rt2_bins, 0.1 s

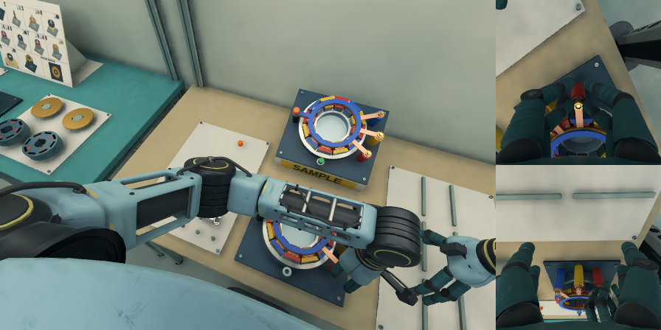R 351 -291 987, 0 26 -97, -100 1 0, 112, tips 19 -66 132, 19 66 131, -19 66 131, -19 -66 131. L 284 -153 966, -4 -7 -100, -84 54 0, 8, tips 19 12 131, 19 -12 131, -19 -13 131, -19 13 131. Base. Camera 118 24 1531, 51 21 -83, 38 -93 0

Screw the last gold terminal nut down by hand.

0 128 128 128 128 128 128 0 128 128 128 128 128 128 128 128 128 128 128 128 128 129 128 128 126 113 236 128 128 128 128 128 128 128 128 128 128 128 128 128 128 128
